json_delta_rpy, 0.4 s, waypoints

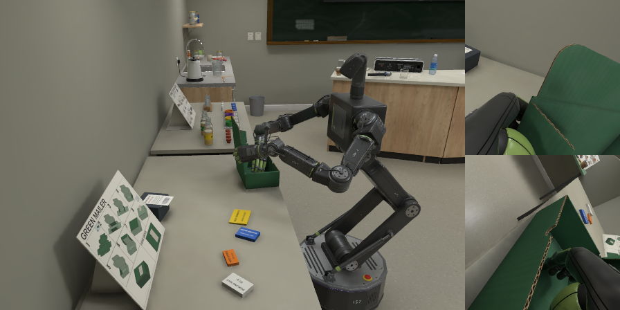R 495 -42 817, 32 3 -95, -4 100 2, 89, tips 15 -5 124, 21 99 125, 4 99 125, -12 99 121, -27 97 106. L 591 63 973, 9 -88 -47, -99 -10 0, 43, tips 15 -4 124, 21 -62 126, 4 -61 125, -13 -59 122, -27 -64 109. Base. Camera 819 1643 1610, -11 -92 -38, -99 12 -1

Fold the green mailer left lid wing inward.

{"right": {"position": {"x": -0.7, "y": -0.9, "z": -13.9}, "rotation": {"roll": -0.1, "pitch": 0.7, "yaw": 0.3}, "grip": 0.78, "thumb": {"thumb_x": 4.0, "thumb_y": 12.0, "thumb_z": 2.0}, "index": {"index_x": 3.0, "index_y": -4.1, "index_z": 1.1}, "middle": {"middle_x": 0.0, "middle_y": 0.2, "middle_z": 0.0}, "ring": {"ring_x": 0.0, "ring_y": 0.2, "ring_z": 0.0}, "little": {"little_x": -0.6, "little_y": 0.9, "little_z": -0.6}}, "left": {"position": {"x": 8.5, "y": -0.1, "z": -0.6}, "rotation": {"roll": 0.0, "pitch": 0.1, "yaw": 0.0}, "grip": 0.29, "thumb": {"thumb_x": 1.4, "thumb_y": -18.6, "thumb_z": 0.0}, "index": {"index_x": 0.0, "index_y": 5.8, "index_z": -2.0}, "middle": {"middle_x": 0.0, "middle_y": 4.4, "middle_z": -0.6}, "ring": {"ring_x": 0.0, "ring_y": 0.7, "ring_z": -0.7}, "little": {"little_x": 0.0, "little_y": 6.4, "little_z": 0.0}}}
